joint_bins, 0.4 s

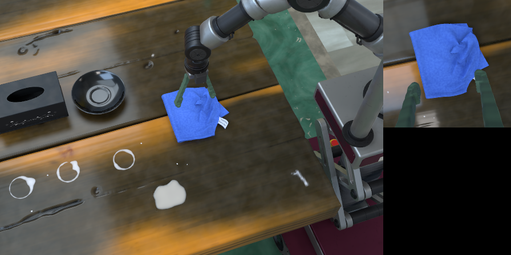R joints -64 48 6 89 -7 43 73, 259 539 875, -1 0 -100, 0 -100 0, 96. Torso joints 200. Camera -688 908 2354, 49 -19 -85, -32 -95 2

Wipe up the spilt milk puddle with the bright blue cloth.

130 131 128 125 128 127 125 255 128
